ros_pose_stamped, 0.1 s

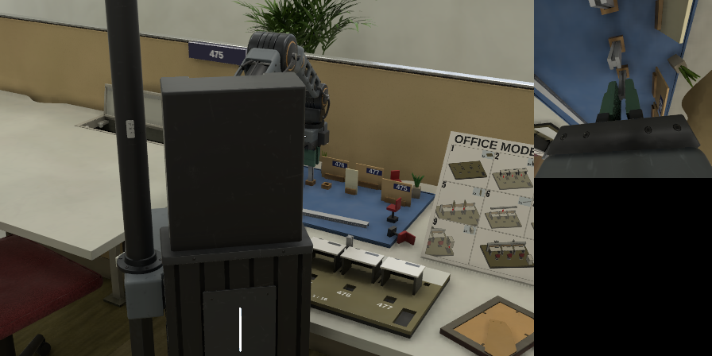R 545 -306 81, 0 0 -100, 76 -65 0, 11. Base. Camera -1267 136 812, 91 -16 -39, -17 -99 0
pose: {position: {x: 0.5448, y: -0.3057, z: 0.0808}, orientation: {x: 0.907, y: 0.420, z: 0.001, w: 0.001}}
gripper: {position: 0.0110}
base: {forward: 0.0000, left: 0.0000, turn_left: 0.000}

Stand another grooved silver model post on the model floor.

pose: {position: {x: 0.5444, y: -0.3063, z: 0.0832}, orientation: {x: 0.907, y: 0.420, z: 0.001, w: 0.002}}
gripper: {position: 0.0000}
